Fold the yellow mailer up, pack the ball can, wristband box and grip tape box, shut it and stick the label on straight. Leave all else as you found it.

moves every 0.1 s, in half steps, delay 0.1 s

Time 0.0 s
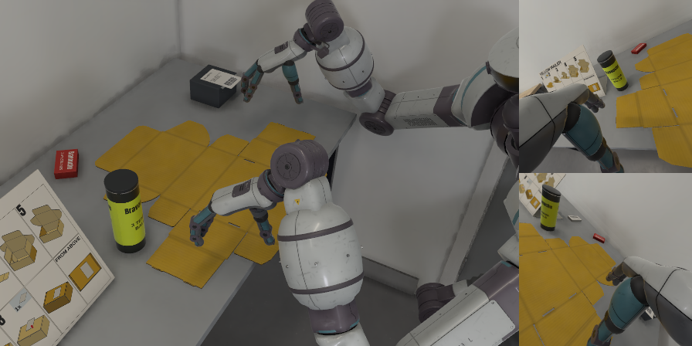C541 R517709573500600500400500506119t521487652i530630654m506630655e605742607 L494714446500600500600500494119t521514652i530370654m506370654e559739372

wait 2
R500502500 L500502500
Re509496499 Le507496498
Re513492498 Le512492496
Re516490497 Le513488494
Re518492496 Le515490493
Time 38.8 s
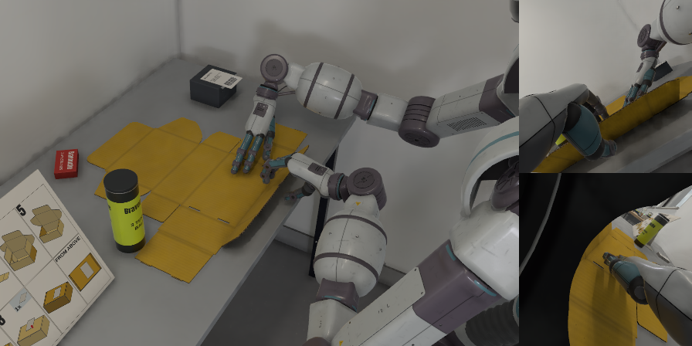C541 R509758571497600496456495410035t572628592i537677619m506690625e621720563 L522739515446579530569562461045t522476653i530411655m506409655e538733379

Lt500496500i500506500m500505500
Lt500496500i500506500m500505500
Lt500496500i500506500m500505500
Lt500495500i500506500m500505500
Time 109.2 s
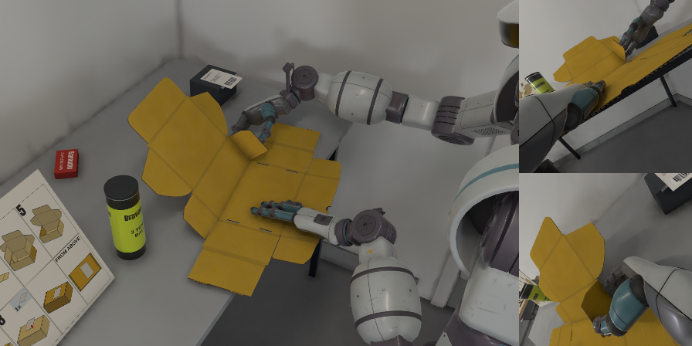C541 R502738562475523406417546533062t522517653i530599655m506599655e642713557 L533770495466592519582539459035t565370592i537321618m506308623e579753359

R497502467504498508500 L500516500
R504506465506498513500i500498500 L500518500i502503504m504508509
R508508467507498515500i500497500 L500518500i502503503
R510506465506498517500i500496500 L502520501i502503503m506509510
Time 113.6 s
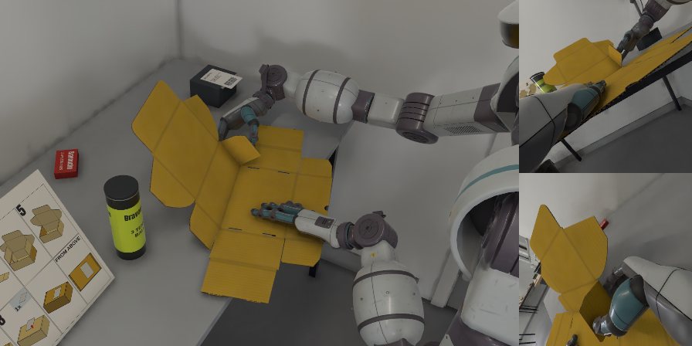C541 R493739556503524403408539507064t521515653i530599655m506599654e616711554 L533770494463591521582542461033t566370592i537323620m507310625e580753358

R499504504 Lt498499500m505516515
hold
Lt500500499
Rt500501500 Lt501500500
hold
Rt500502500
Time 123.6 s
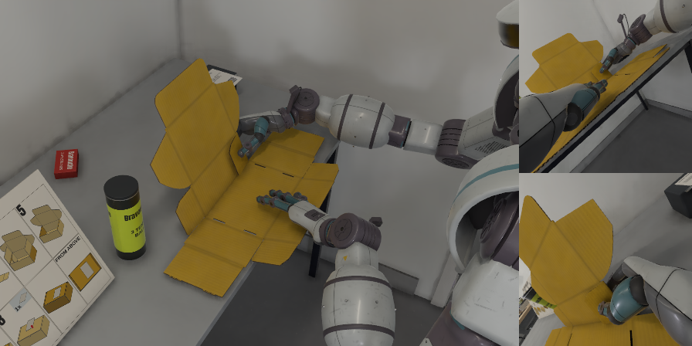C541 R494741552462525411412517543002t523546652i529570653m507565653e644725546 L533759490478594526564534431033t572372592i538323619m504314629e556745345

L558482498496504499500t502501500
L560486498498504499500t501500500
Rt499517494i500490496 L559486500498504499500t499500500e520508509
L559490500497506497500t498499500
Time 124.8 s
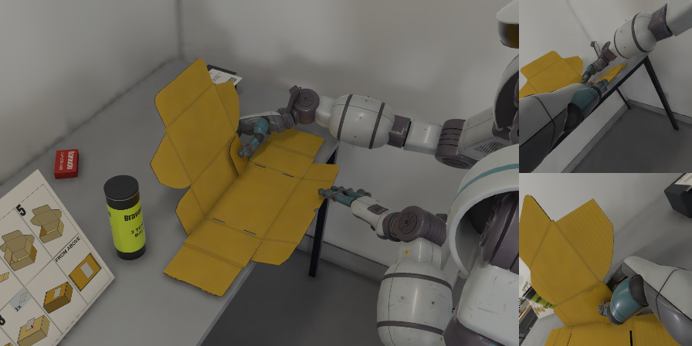C541 R494741552462525411412518543002t523546652i530570653m507565653e644725546 L571755489483596524558529424036t573372592i538323619m506310626e574751349

Rt498517494m500489493 L523550500
L511554500499504497500e499498485
L502536501
hold
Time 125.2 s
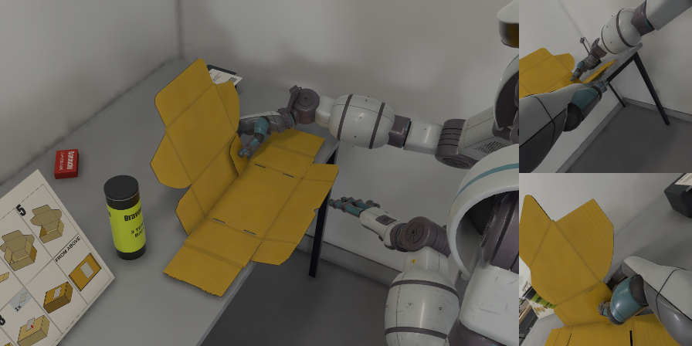C541 R494741552462525411412518543002t523546652i530570653m506565653e644725546 L577765489485596522555527421035t573372592i538323619m506310626e575750347

hold
hold
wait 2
Lt504502501i499502502m500501500
Rt497517494 Lt522523514i497512513m500508508
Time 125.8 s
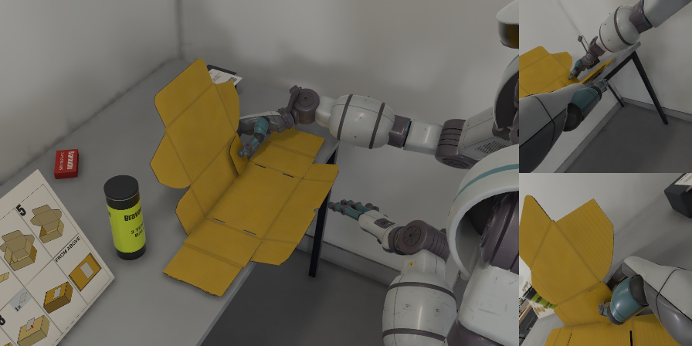C541 R494741552462525411412518543002t523546652i530570653m506565653e644725546 L577767489485596522555527421035t573372592i538323619m506310626e575750346

Lt526557537i495529526m500526520
Lt500591554i494540529m500539523
Lt448609550i495529519m500546519
Lt430588527i497521510m500531510
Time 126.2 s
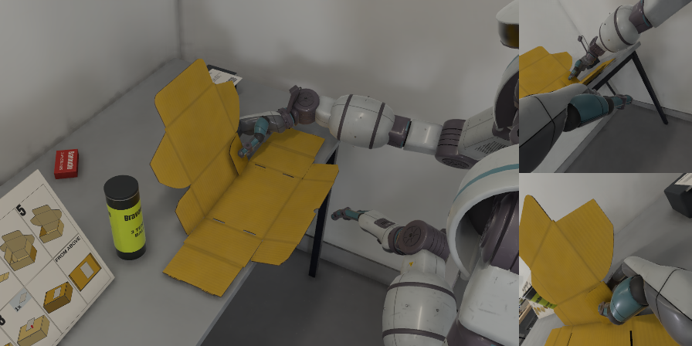C541 R494741552462525411412518543002t523545652i530570653m506565653e644725546 L577767489485596522555527421071t593441637i532356647m506343648e575750346

Lt447551506m500519504
Lt477524496
Lt491510497
Lt492504499
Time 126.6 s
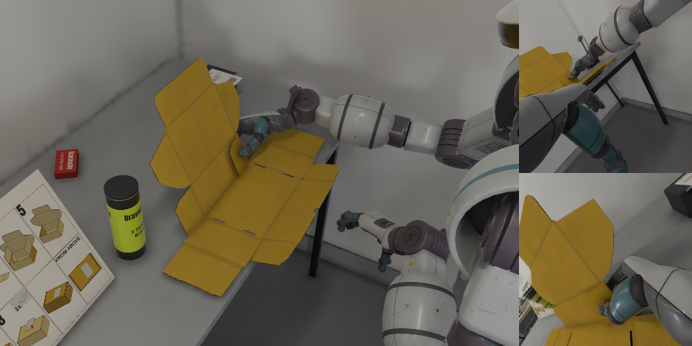C541 R494741552462525411412518543002t523545652i530570653m506565653e644725546 L577767489485596522555527421119t529511653i530373654m506369655e575750346

hold
Rt496516494i500489496 Lt496500500
hold
Lt499494501i501500500m500501500
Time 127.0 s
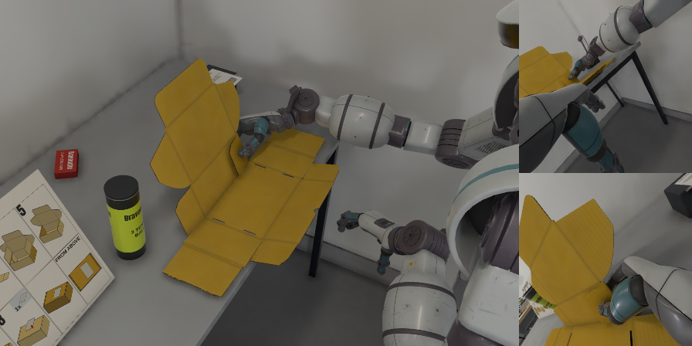C541 R494741552462525411412518543002t523545652i530570653m506565653e644725546 L577767489485596522555527421119t522514652i530373654m506370655e575750346

L489482494504494506500t500491501i500503500m500505500
L477462487510488512500t500489501i500506500m500508500
Rm501489493 L469454487514484516500t500489500i500507499m500510500e512498485
Rt496516494i500490496 L464456487513482517500t500489500i500506499m500511500
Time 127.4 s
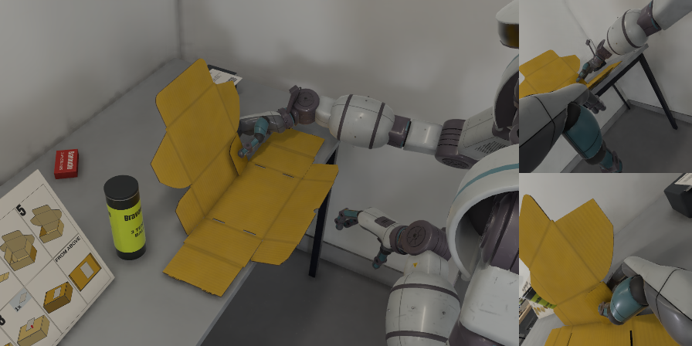C541 R494741552462525411412518543002t523545652i530570653m506565653e644725546 L573761488479594526558534426105t522503653i530380656m506376655e576750345

L458460491513482517500t499489500i500506499m500511500
Rt496517494 L457464495513482517500t500489500i500508500m500511500
L454466498513482517500t500493500i500510500m500511500
L452470502513484517500t500495500i500510500m500511500e499500504
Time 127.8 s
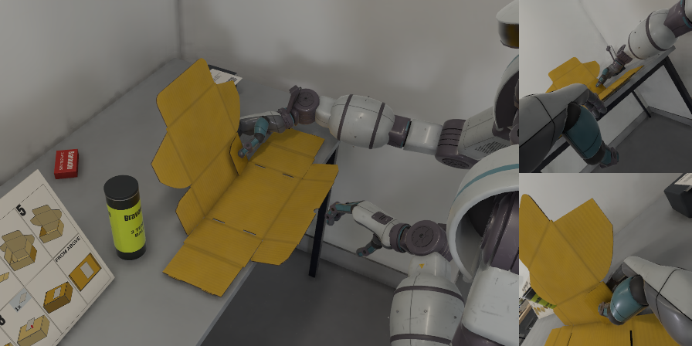C541 R494741552462525411412518543002t523545652i530570653m507565653e644725546 L564753487464588531562548437080t521490653i530389655m506390655e579750343

L447474504515484518500t500496500i500509500m500505500
L444478507515482518500i500504500m500505500
L445482512513482517500t500499500i500501500m500501500e498504518
L448482515513482517500t500488499i500507499m500506499
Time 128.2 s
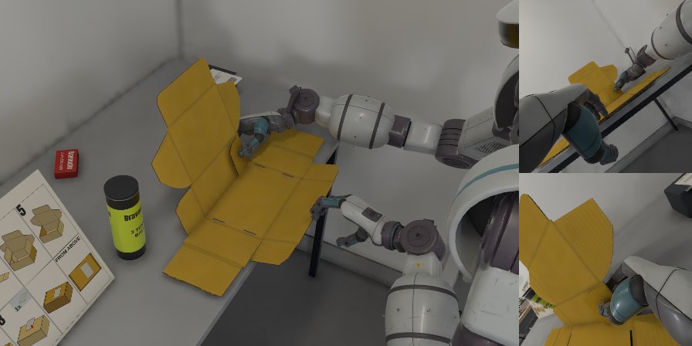C541 R494741552462525411412518543002t523545652i530570653m507565653e644725546 L552747488450579534562561451067t522485653i530398655m506398655e579750344

L446486519513482517500t500499500i500502500m499501500
L446492521513482517500t500492500i500506500m500504500e493506531
L445492523515484518500t500505500i500498500m500499500
L449494524513484517500i500498500m500499500
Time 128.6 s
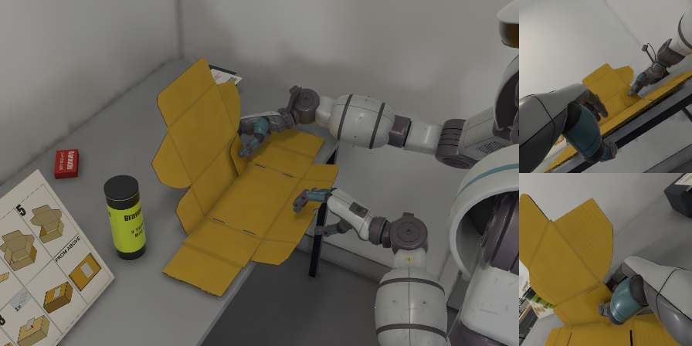C541 R494741552462525411412518543002t523545652i530570653m507565653e644725546 L540743492436569534559573466057t522479653i530403655m506402654e578752350

L467496516509488512500t500505500
L487498506
hold
hold
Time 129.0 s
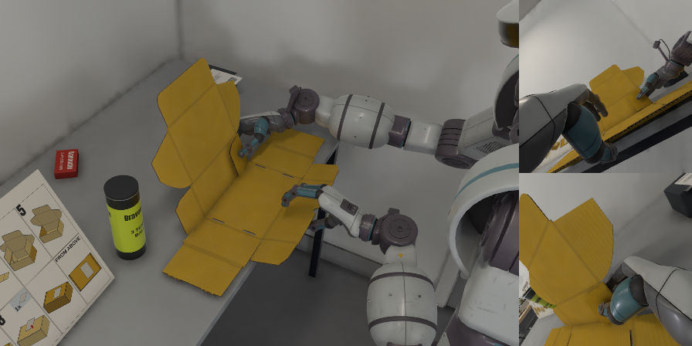C541 R494741552462525411412518543002t523545652i530570653m507565653e644725546 L533742495429562533556578473063t521484653i530400655m506400654e578752356

hold
hold
L499500502499500497500t500496500i500503500m500503500
L499500504t500494500i500505500m500505500
L497498503498500495500i500505500m500505500
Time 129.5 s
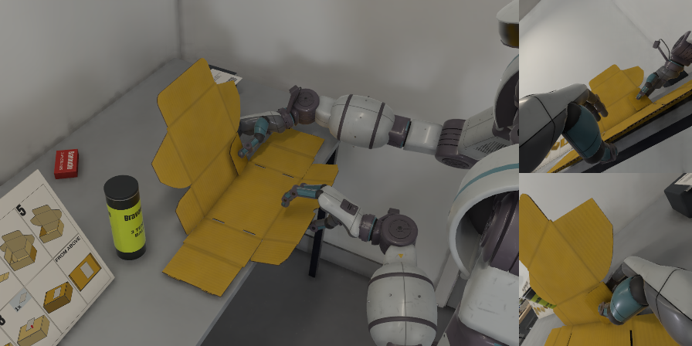C541 R494741552462525411412518543002t523545652i530570653m507565653e644725546 L533742495430563533557578473062t521483653i530401655m506401654e578752356

L497498503498500495500t500496500i500505500m500505500
L497496503498500495500t500496500i500505500m500505500
L497498503498500495500i500505500m500505500
L496498501498500495500t500497500i500505500m500505500
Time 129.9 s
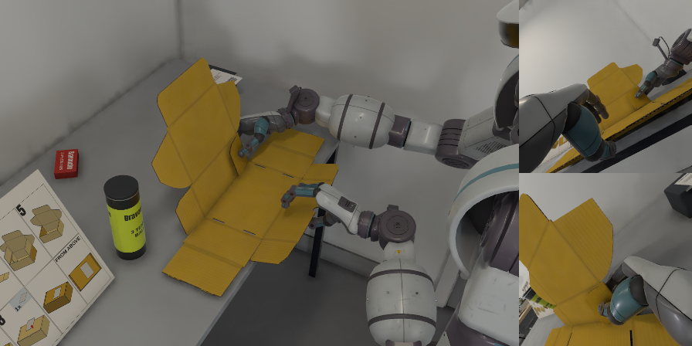C541 R494741552462525411412518543002t523545652i530570653m507565653e644725546 L533742495432566532559575472050t522478653i530407655m506407654e578753357

L496498501498500495500t500496500i500505500m500505500e492500504
L496498501499500496500i500505500m500505500
L497498503499500496500t500496500i500505500m500505500
L497496503498500495500t500496500i500505500m500505500
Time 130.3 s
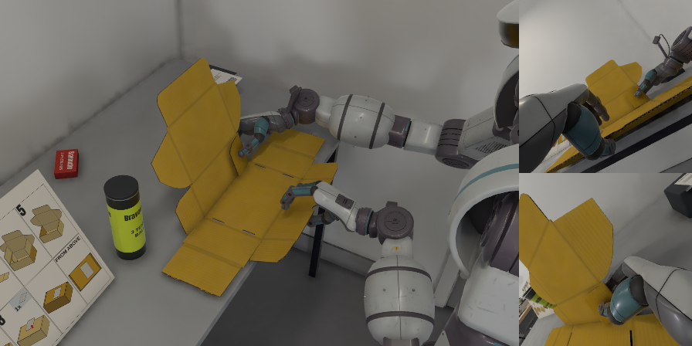C541 R494741552462525411412518543002t523545652i530570653m507565653e644725546 L532742496434569531562573471040t522474653i530414655m506414654e577753358

L495496502498500495500t500496500i500505500m500505500
L496498501498500495500t500501500i500505500m500505500
L497500501498500495500i500505500m500505500
Li500505500m500505500
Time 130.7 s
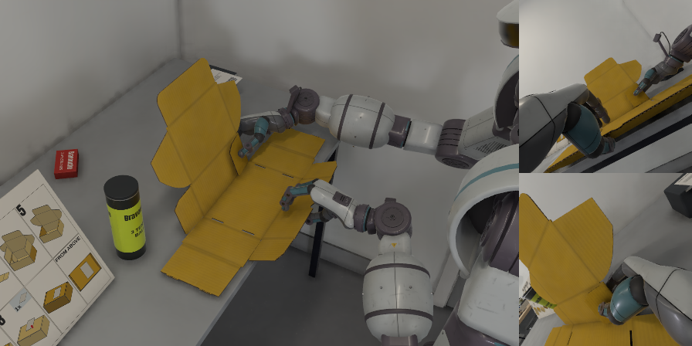C541 R494741552461525411412518543002t523545652i530570653m507565653e644725546 L531742496437572530565570470031t522471653i530420655m506420654e577753359

Li500505500m500505500
L500500500i500505500m500505500
Li500505500m500505500
Li500506500m500505500
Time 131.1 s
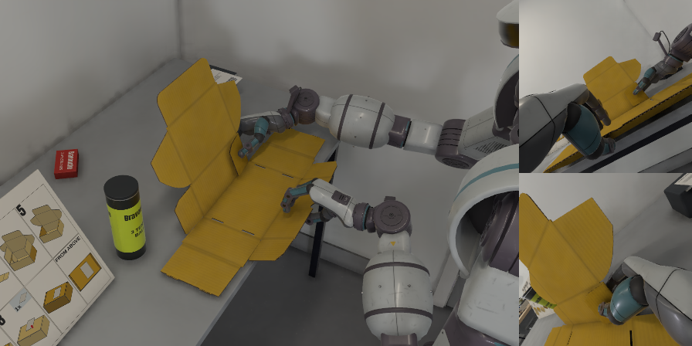C541 R494741552461525411412518543002t523545652i530570653m507565653e644725546 L531742496438573530566569469026t521473653i530426655m506426654e577753360

Li500506500m500505500
Li500506500m500505500
Li500505500m500505500
Lt500490499i500504498m500501499
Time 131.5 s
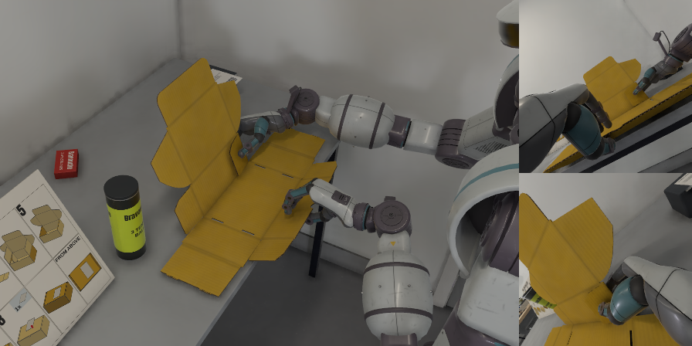C541 R494741552461525411412518543002t523545652i530570653m507565653e644725546 L531742496438573530566569469020t521473653i530433655m506432655e577753360

Lt501477496i500512495m500505497
Lt500494500i500502500m500501500
Lt501487497i499508498m500505499
Lt503477492i499517492m501508497
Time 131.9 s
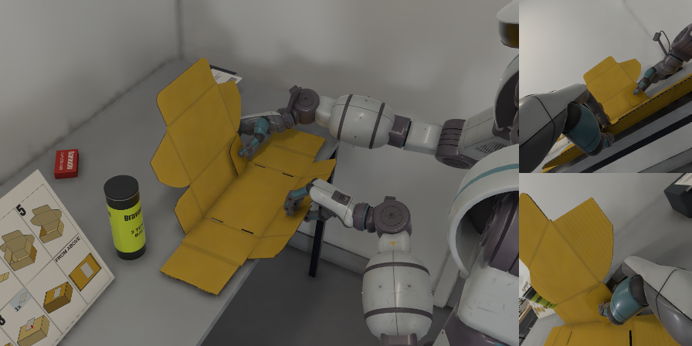C541 R494741552461525411412518543002t523545652i530570653m507565653e644725546 L531742496438572530566569469002t522461652i530440653m506437653e577753360

Lt504468487i499522488m501511494
Li500522488
Rt495519493i499489495m500488493 Lt504468487i500525488m500511495
Rt496522491i499486494m500487492 Lt504468487
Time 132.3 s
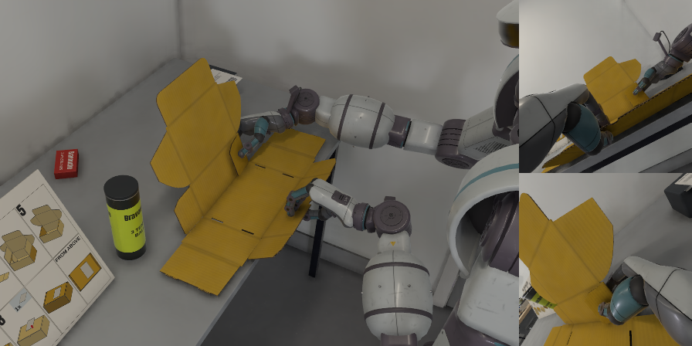C541 R494741552462525411412518543002t523545652i530570653m507565653e644725546 L531742496438572530566569469000t522459651i529441653m507440652e577753360

Rt497526489i499484493m501486491 Li499525487
Rt498528488i500483492m502485491 Lt504466486
Rt498529488i500482492
R503500503503502503500t498530487 L497496501498504495500
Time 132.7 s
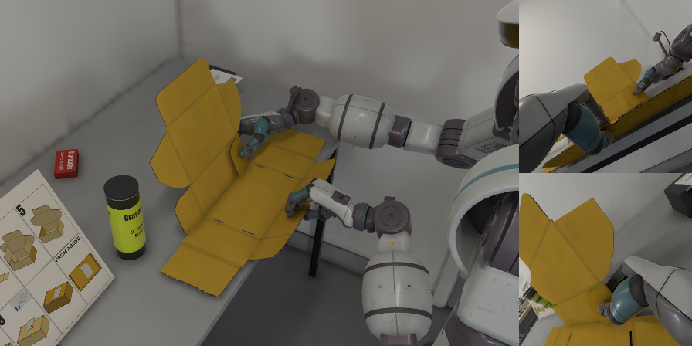C541 R494741552462525411412518543001t522545652i530569653m509564652e644725546 L531742496438572530565569469000t522459652i529442653m504441653e577753360

R509500505504504506500t498528488i498484492 L494490504493508489500
R515498505505504508500t497526489i498485493m503487492 L490488505491508484500
R517498506505506508500t497523491i499487494m503488493 L490488505492506482500
R516500504504506508500t496518493i500488495m504489494 L491488507492506482500
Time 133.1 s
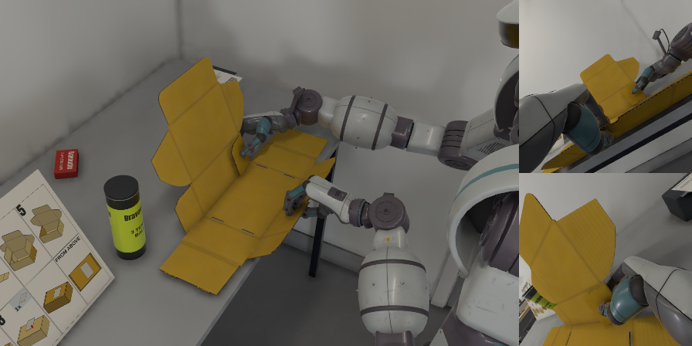C541 R496741553459526413412514545001t522545652i529569652m503563652e647726545 L530740497444577529568564464000t522459652i529442653m504442653e575753361

R516500502505506510500t497515495i500491497m504491495 L489486507491506484500e478498526
R516500502505506510500t497514495i500493497 L487488506489506483500
R514500503505504508500 L487490508490504481500
R516500504504504508500t497518493i500491496 L486490510490504481500
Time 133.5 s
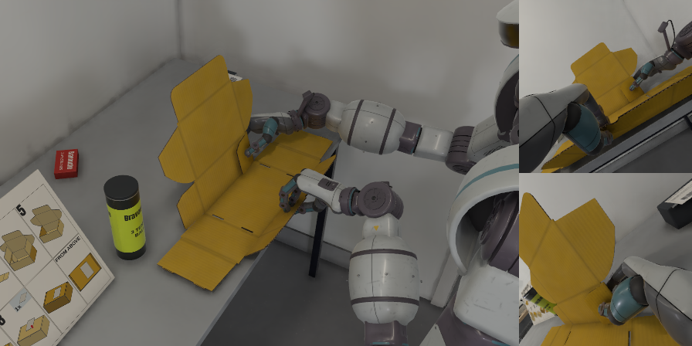C541 R499741553453526415413506550002t522544652i530569653m506564652e652728542 L528739498455585526574552457000t522459652i529443653m504442653e571752366

R516500502504504508500i500490496 L486492510489506483500
R516500502505506508500t497520493i500489496m501489494 L488492510491506484500
R515500501505506508500t497523491i499487495m501488493 L488492510492504482500e476494536
R515502501505506508500t498527489i499485494m500486492 L487496512490504481500e457488536
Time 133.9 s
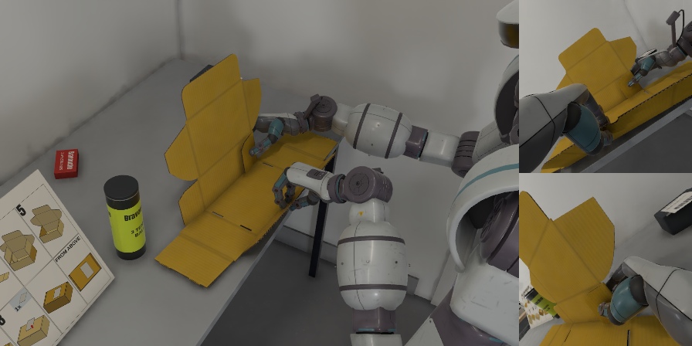C541 R502740554449526418415499553002t522545652i530569653m507564652e656730539 L526737500467592521578539451000t522459652i529443653m504442653e568752373

R516502502504504508500t499531486i499483492m499485491 L484496514489506483500t503466486e436480530
R516504502504504508500 L484496514489506483500e442480530
R516504504505506508500t500529487 L484496514489504483500
R514502503505506508500t499531487i499484493 L486496514489504483500
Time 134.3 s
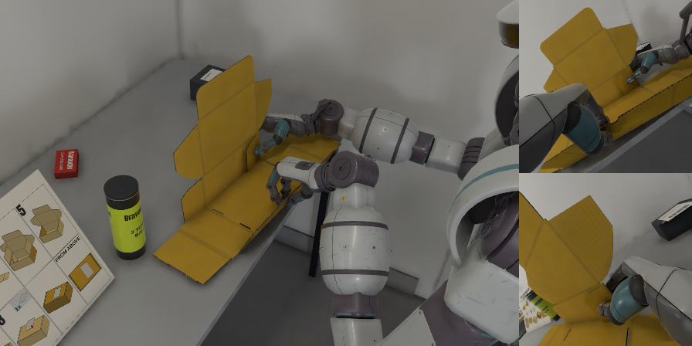C541 R505740555444526421417492556001t522545652i530568652m511565652e660733535 L524736502479597514580525445000t521459652i529443653m504442653e557749380

R516502502504504506500 L486498514489506483500
R515502501504504506500 L486500514489506483500
R515502501505506508500t499531487i498486494 L486502514488504485500
L490502511491502488500
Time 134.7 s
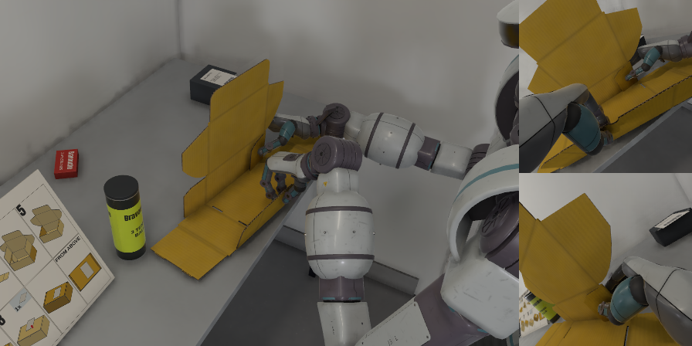C541 R508740556440527424420485558001t523544652i531567652m511565653e663735531 L521736504491599507580511440000t521460652i529443653m504442653e553746388

R504502499t499529488i499487494
R500502500500500500500
Rt499528488 L499500502500500500500
Ri498488494m496485491
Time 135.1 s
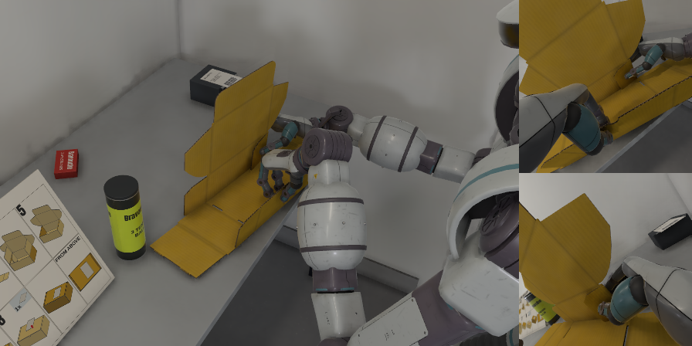C541 R509741556438527426422482559001t523544652i531567652m511565653e664736528 L520736505496600503579505439000t521460652i529443653m504442653e552745392

Ri498489495 L499504504t502467486i498524486
Rt500528489i499488495 L496510505
Rt500529488i499487494m496484491 L494514504
L494514504
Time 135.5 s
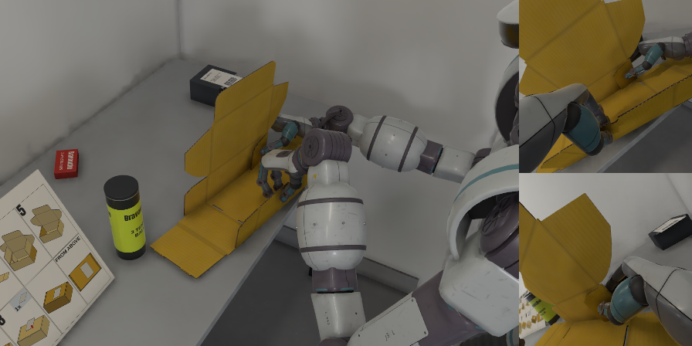C541 R509740556438527426422482559001t523544652i531567652m511565653e664736528 L520737506496600503579505439000t521460652i530443653m504442652e552745392

L494516506
Rt502527489i500487494m502485491 L492514505
Rt502525490i500488495m503486492 L494512506
Ri500489495
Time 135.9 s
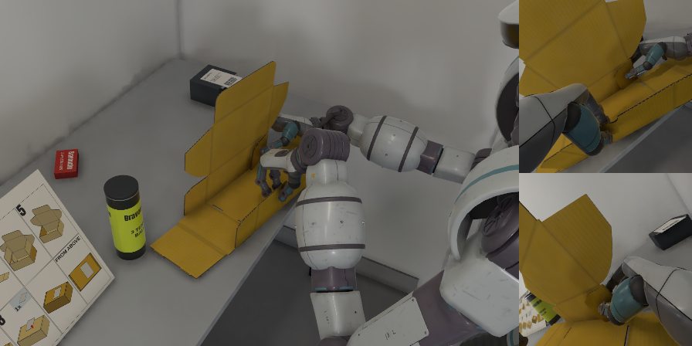C541 R510740556438526426422482559001t522545652i529568652m507565653e664736528 L519737506496600503579505439000t521460652i530443653m504442652e552745392

Rt501526490i500488495m499485491
hold
Rt501527489
Rt500528489m498484491
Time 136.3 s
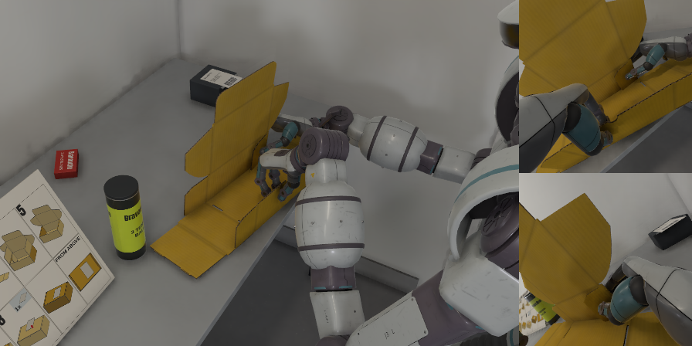C541 R510741556438526426422482559001t523545652i530567652m510565653e664736528 L519737507496600503579505439000t521460652i530443653m504442652e552745393

Rt500529488i499487494m497483490
Rt501529488m499484490
R500504500t501525490i499489495m502487492
R508502503t500512496i500495498m499493496
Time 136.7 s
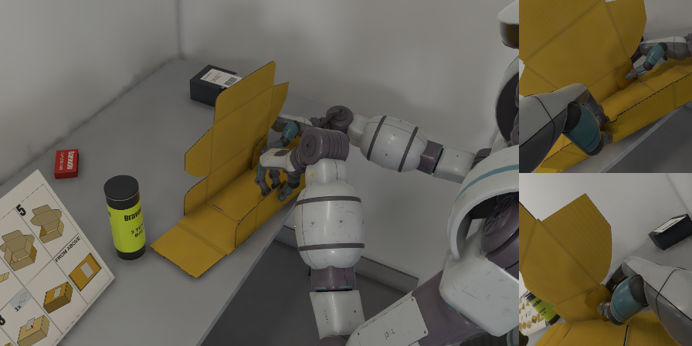C541 R510740556438526426422482559001t522545652i530568652m507565652e664736528 L519737507496600503579505439000t521460652i530443653m504442652e552745393

R521502508t499500500i500501500m498500500
R526500510499500497500t500499500
R524498511496500492500t500499500m499500500 L498510499
R521498512495502490500t500499500i500501500 L498512499
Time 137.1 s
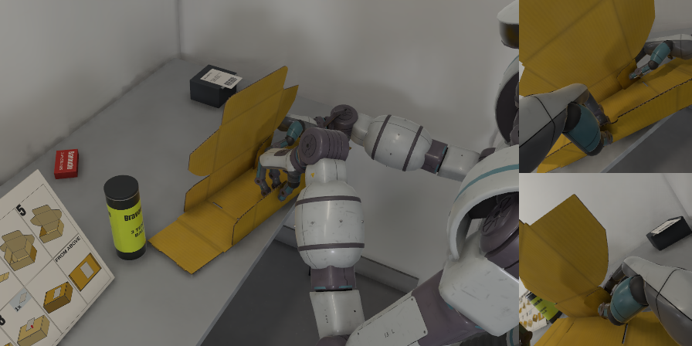C541 R514740557438527426421483559005t521543652i530569652m505568654e667736528 L519737507496600503579505439000t521460652i530444652m504442652e552745393

R519498513495502490500t500498500i500502500m500500499e531472531
R518498509496500488500t500494500i500507501m500505499
R519498511496500488500t500491500i500514501m500513499
R522496515497500490500t500489501i500516502m501515499
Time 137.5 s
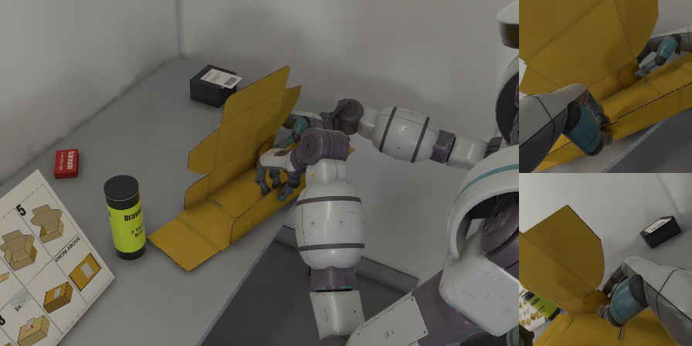C541 R518740559440529426421492561014t521540652i530574653m505574654e673730534 L519737507496600503579505439000t520460652i530444652m504441652e552745392

R524496517t500488501i500515501m501519499
R525494520t500488501i499513501m502519499
R525494520t500488500i499514500m501512501
R525494520t500488500i499514500m500507501
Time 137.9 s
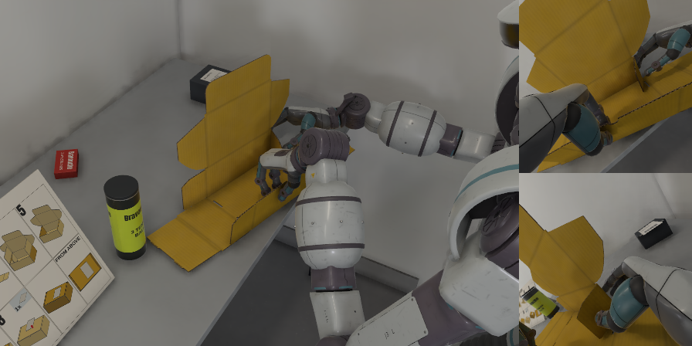C541 R523738563441531426421494561050t521525653i530594655m506597653e678727537 L519737507496600503579505439000t520460652i530444652m504441652e552745392

R525496520t500488500i500511500m499505501
R516498514t500489500i500509500m500507501
R506500506t500489500i500509500m500509501
Rt500489500i500510500m500510500
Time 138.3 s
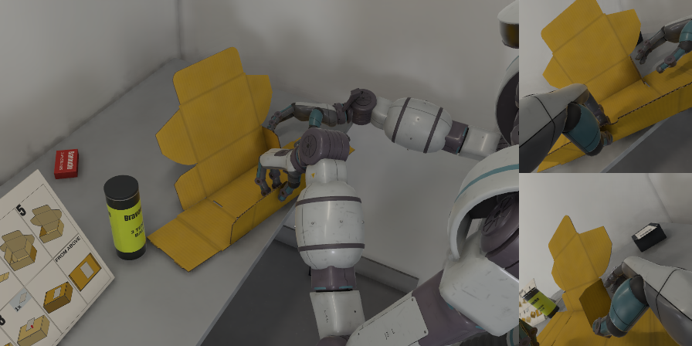C541 R528737566441531425421494561075t521511653i530608655m506605655e681726537 L519737507496600503579505439000t520460652i530444652m504441652e552745392

Rt500488500i500510500m500511500
Rt500488500i500510500m500511500
Rt500489500i500510500m500511500
Rt500490499m500511500
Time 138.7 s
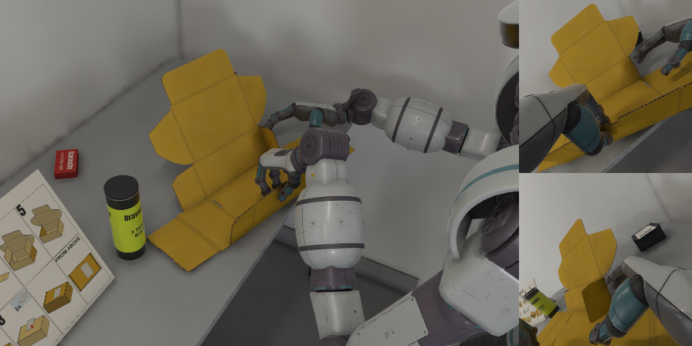C541 R528737566441531425421494561104t521496653i530622655m506619655e681726537 L519737507496600503579505439000t520460652i530444652m504441652e552745392

Rt501492499i500506499m500510500 Lt503466486i498524487m503510495
hold
hold
R491510501492506497500t500499500
